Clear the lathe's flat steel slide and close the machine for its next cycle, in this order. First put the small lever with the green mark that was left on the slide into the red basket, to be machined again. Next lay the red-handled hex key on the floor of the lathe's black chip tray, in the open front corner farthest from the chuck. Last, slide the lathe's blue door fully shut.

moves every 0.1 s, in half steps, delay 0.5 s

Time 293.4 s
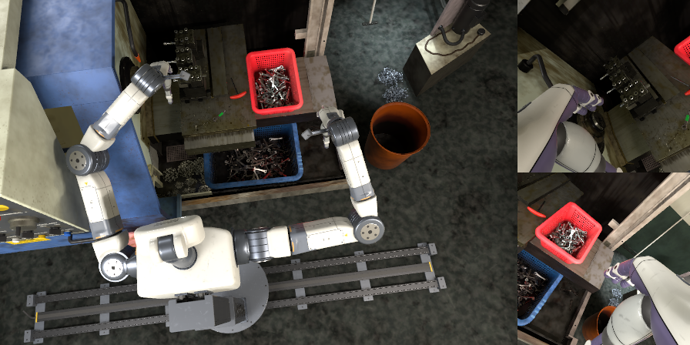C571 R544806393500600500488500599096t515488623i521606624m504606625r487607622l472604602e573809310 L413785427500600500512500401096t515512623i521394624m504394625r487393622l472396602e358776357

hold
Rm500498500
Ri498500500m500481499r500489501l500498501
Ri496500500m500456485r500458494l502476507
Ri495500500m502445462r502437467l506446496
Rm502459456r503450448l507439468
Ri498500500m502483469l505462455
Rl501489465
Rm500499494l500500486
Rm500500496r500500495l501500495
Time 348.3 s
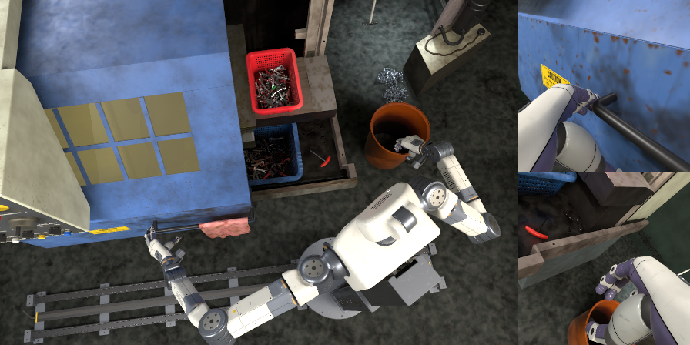C571 R646909411500600499440501580038t515521625i523573625m506573625r490540566l478539560e691862316 L390890320506567574591526469096t515512623i521396625m504394625r487393622l472396602e458817233

B496492500
B496492500
B496492500
B495491500
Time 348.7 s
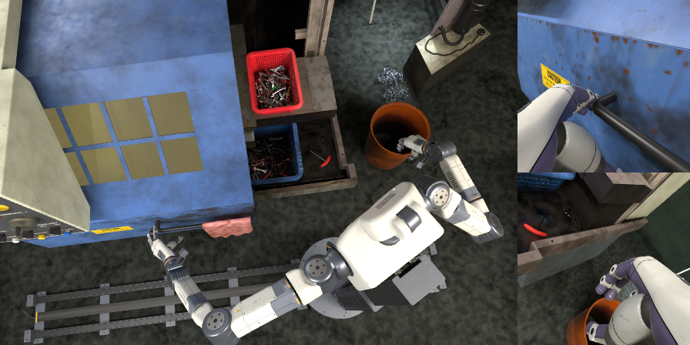C571 R649909411500600499440501580038t515521625i523573625m506573625r490540566l478539560e694862317 L393890321506567574591526469096t515512623i521396625m504394625r487393622l472396602e461817233

B495491500
B495490500
B495490500
B494490500
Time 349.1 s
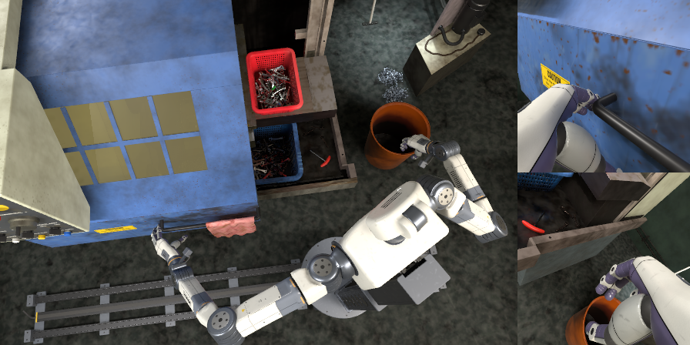C571 R653909412500600499440501580038t515521625i523573625m506573625r490540566l478539560e698862317 L397890321506567574591526469096t515512623i521396625m504394625r487393622l472396602e464817234

B495491500
B495490500
B495490500
B494490500
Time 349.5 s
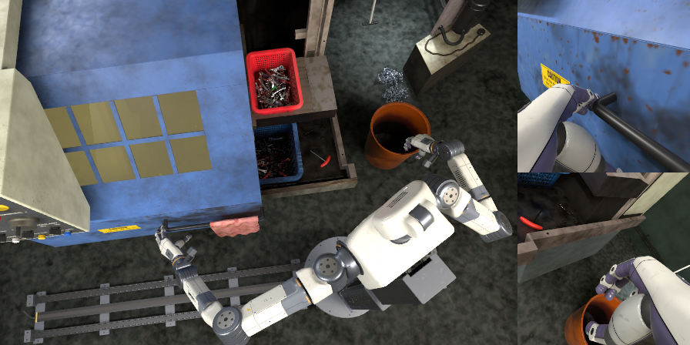C571 R657909412500600499440501580038t515521625i523573625m506573625r490540566l478539560e702862318 L401890322506567574591526469096t515512623i521396624m504394625r487393622l472396602e468817234

B494490500
B495490500
B495490500
B495490500
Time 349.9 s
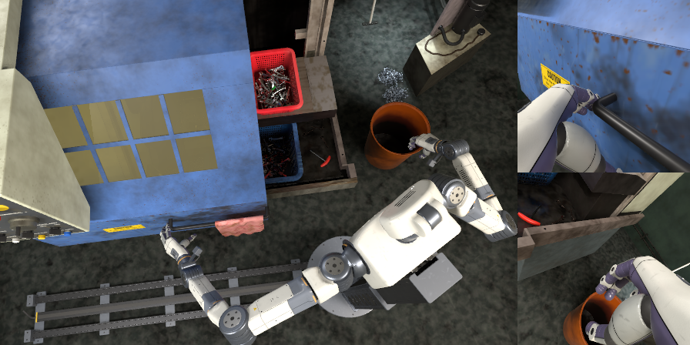C571 R662909413500600499440501580038t515521625i523573625m506573625r490540566l478539560e706862318 L406890322506567574591526469096t515512623i521396625m504394625r487393622l472396602e473817235

B495490500
Li502513503 B495491500
B495491500
B495491500
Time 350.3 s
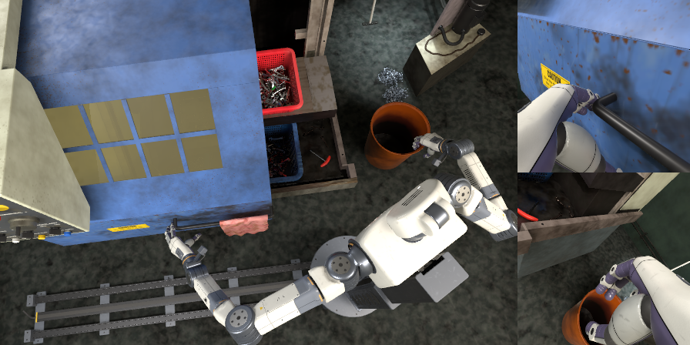C571 R667909413500600499440501580038t515521625i523573625m506573625r490540566l478539560e711862319 L411890323506567574591526469096t515512623i521396624m504394625r487393622l472396602e478817235

Li502513503 B495491500
Li502512503 B495491500
B496492500
B496492500
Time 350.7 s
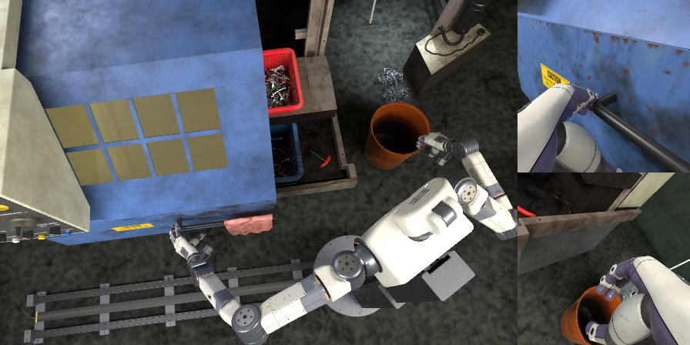C571 R671909414500600499440501580038t515521625i523573625m506573625r490540566l478539560e716862319 L415890323506567574591526469096t515512623i521396625m504394625r487393622l472396602e483817236

B496492500
B496493500
B496494500
B497494500
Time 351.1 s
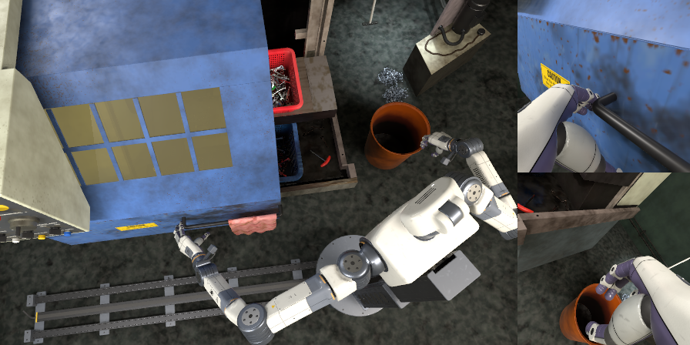C571 R675909414500600499440501580038t515521625i523573625m506573625r490540566l478539560e720862320 L420890324506567574591526469096t515512623i521396624m504394625r487393622l472396602e487817236

B497494500
B497495500
B497495500
B498496500
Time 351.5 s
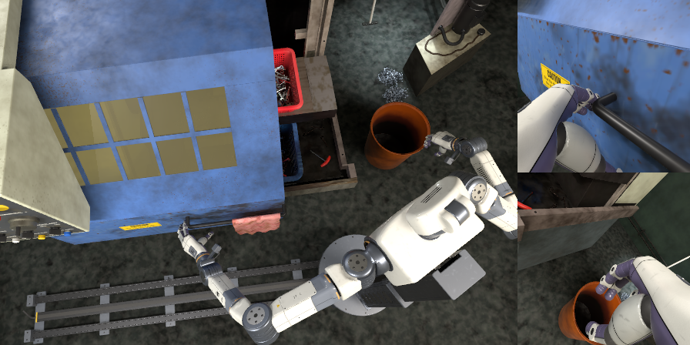C571 R679909415500600499440501580038t515521625i523573625m506573625r490540566l478539560e724862320 L423890324506567574591526469096t515512623i521396624m504394625r487393622l472396602e490817237

B498496500
B499497500
B499497500
hold
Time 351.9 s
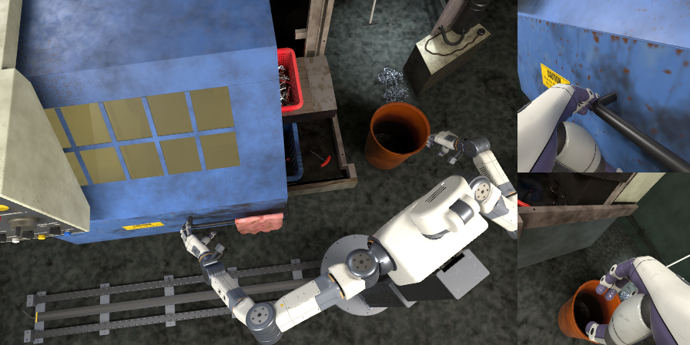C571 R682909415500600499440501580038t515521625i523573625m506573625r490540566l478539560e727862321 L426890325506567574591526469096t515512623i521396624m504394625r487393622l472396602e493817237

B499499500
hold
B499498500
B497494500
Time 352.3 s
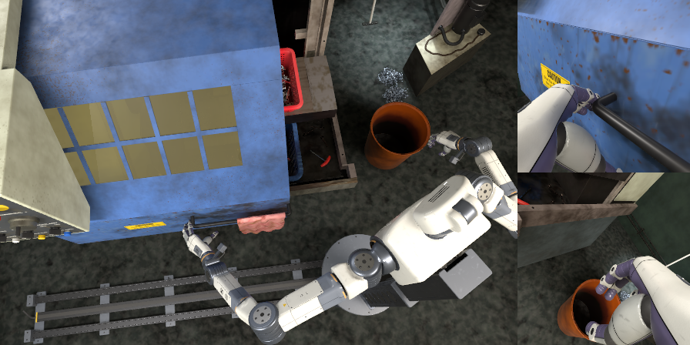C571 R684909415500600499440501580038t515521625i523573625m506573625r490540566l478539560e728862321 L428890325506567574591526469096t515512623i521396624m504394625r487393622l472396602e495817237

B494490500
B495491500
Li501517505
hold
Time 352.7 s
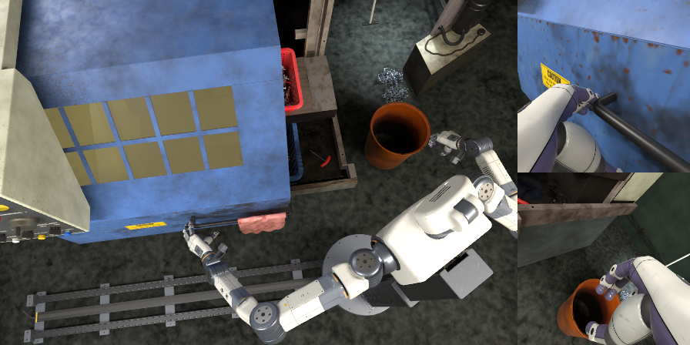C571 R684909415500600499440501580038t515521625i523573625m506573625r490540566l478539560e729862321 L428890325506567574591526469096t515512623i521396624m504394625r487393622l472396602e496817237

Li502514504 B500500500
B499499500
Li501506501 B499498500
Li500504501 B499497500
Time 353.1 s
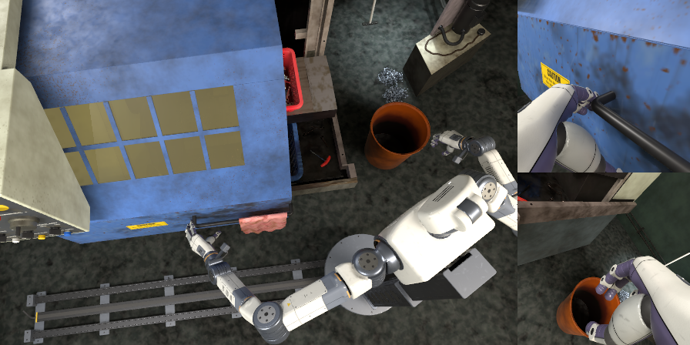C571 R687909416500600499440501580038t515521625i523573625m506573625r490540566l478539560e732862321 L431890325506567574591526469096t515512623i521392623m504394625r487393622l472396602e499817238

Li500504501 B498496500
Li500505501 B497495500
B497495500
B497495500
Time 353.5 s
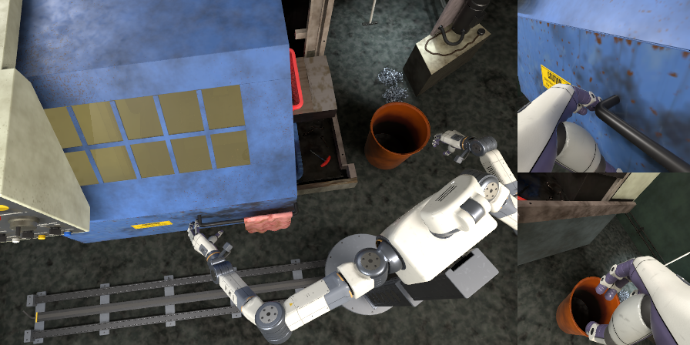C571 R688909416500600499440501580038t515521625i523573625m506573625r490540566l478539560e733862321 L433890326507566574591527468096t515512623i522403627m504394625r487393622l472396602e500817238

B497494500
Li502513503 B497493500
Li502515504 B496493500
Li502516504 B496493499
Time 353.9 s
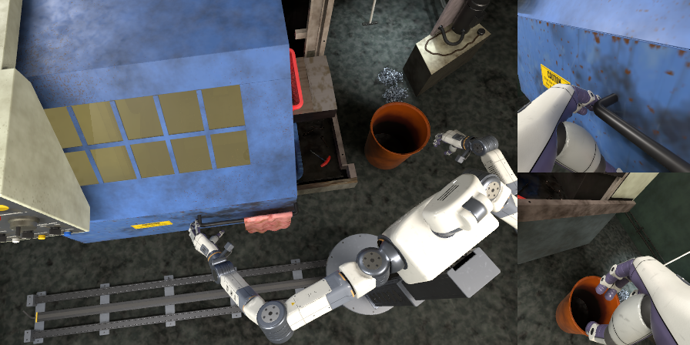C571 R690909416500600499440501580038t515521625i523573625m506573625r490540566l478539560e735862322 L434890326506567574591526469096t515512623i521397625m504394625r487393622l472396602e501817238

B496492499
Li503514504 B495492500
B495491500
B496491500
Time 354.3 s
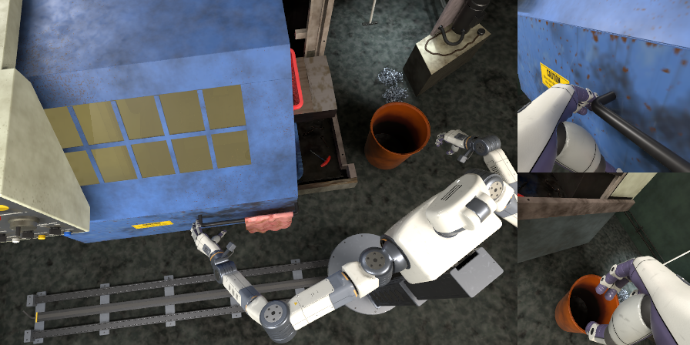C571 R692909416500600499440501580038t515521625i523573625m506573625r490540566l478539560e737862322 L436891326507567574591526469096t515512623i520393623m504394625r487393622l472396602e504817238

Li503515504 B495491500
Li503514504 B495491500
B495490500
B495490500
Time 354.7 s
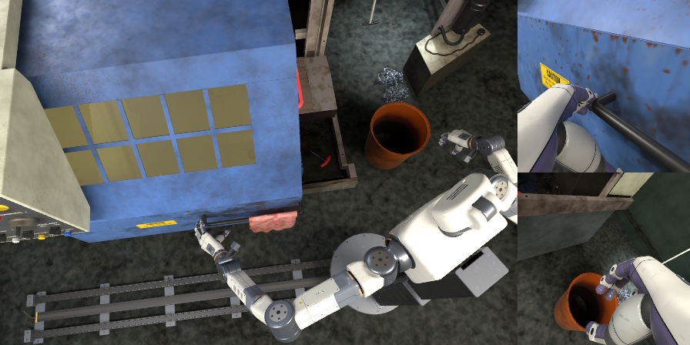C571 R696909416500600499440501580038t515521625i523573625m506573625r490540566l478539560e741862322 L440890326507567574591526469096t515512623i520396624m504394625r487393622l472396602e508817239

B494490500
Li502513503 B494490500
B495490500
B495490500
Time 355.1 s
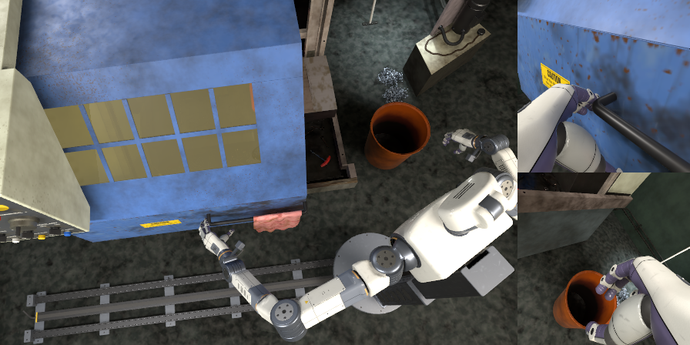C571 R700909417500600499440501580038t515521625i523573625m506573625r490540566l478539560e745862323 L445890327506567574591526469096t515512623i521395624m504394625r487393622l472396602e512817239

B495490500
Li501512503 B495490500
B495490500
B495490500
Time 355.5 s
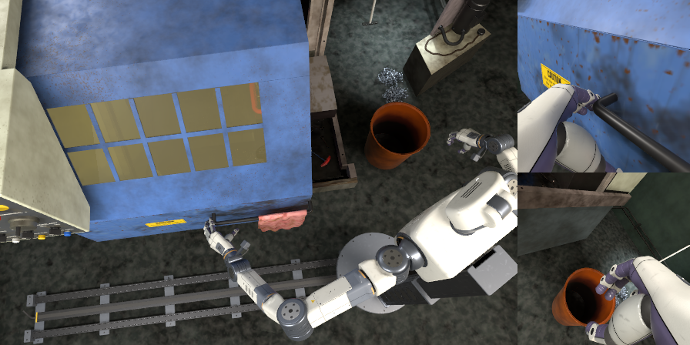C571 R705909418500600499440501580038t515521625i523573625m506573625r490540566l478539560e750862323 L450890327506567574591526469096t515512623i521396625m504394625r487393622l472396602e517817240

Li502513503 B495491500
B495491500
B495491500
Li502512503 B495491500
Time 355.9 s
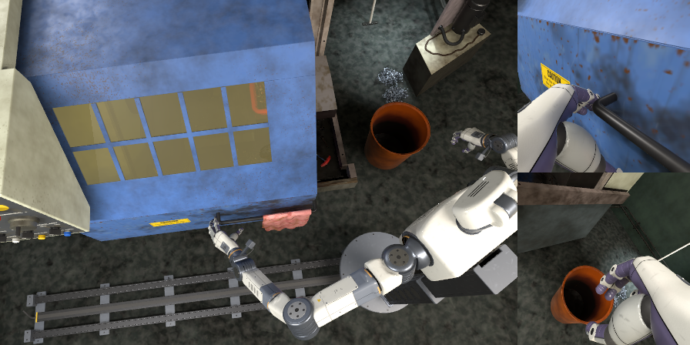C571 R710909418500600499440501580038t515521625i523573625m506573625r490540566l478539560e755862324 L454890328506567574591526469096t515512623i521397625m504394625r487393622l472396602e521817241

Li502513503 B495492500
Li502513503 B496492500
Li502513503 B496492500
B496493500
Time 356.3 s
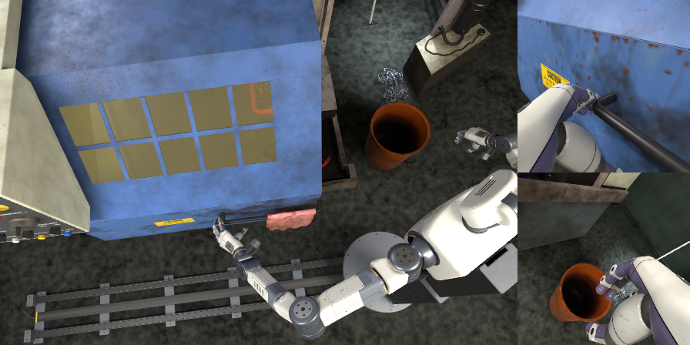C571 R714909419500600499440501580038t515521625i523573625m506573625r490540566l478539560e759862325 L459890329506567574591526469096t515512623i521397625m504394625r487393622l472396602e526817241

B496493500
Li502513503 B497494500
B497494500
B497495500
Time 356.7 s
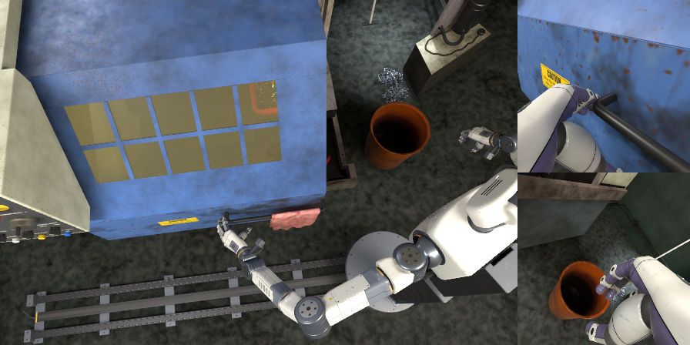C571 R718909419500600499440501580038t515521625i523573625m506573625r490540566l478539560e763862325 L463890329506567574591526469096t515512623i521397625m504394625r487393622l472396602e530817242

B497495500
B498496500
B498496500
B499497500
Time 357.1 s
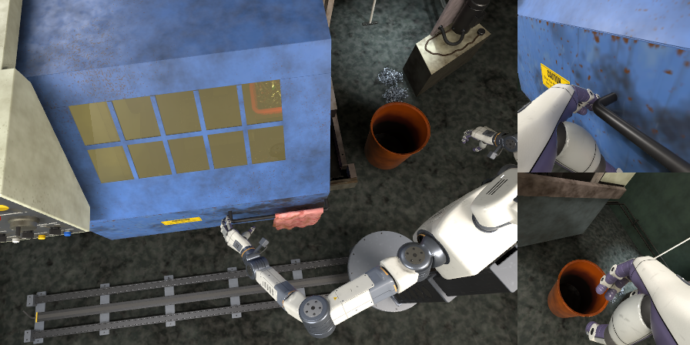C571 R722909420500600499440501580038t515521625i523573625m506573625r490540566l478539560e766862325 L466890329506567574591526469096t515512623i521398625m504394625r487393622l472396602e533817242

B499498500
B499499500
B499499500
hold
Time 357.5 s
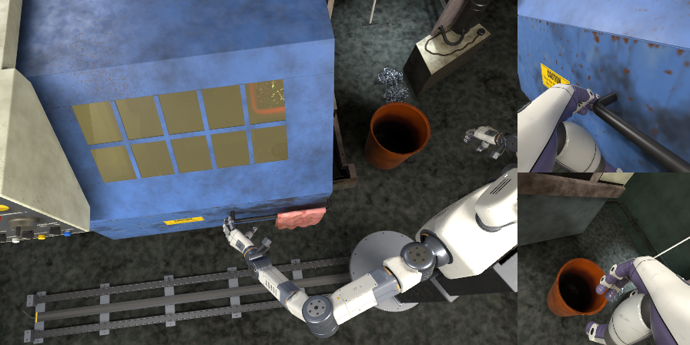C571 R724909420500600499440501580038t515521625i523573625m506573625r490540566l478539560e769862326 L468890330506567574591526469096t515512623i521398625m504394625r487393622l472396602e535817242

hold
hold
L521496503i501512503
L543494506501504501500
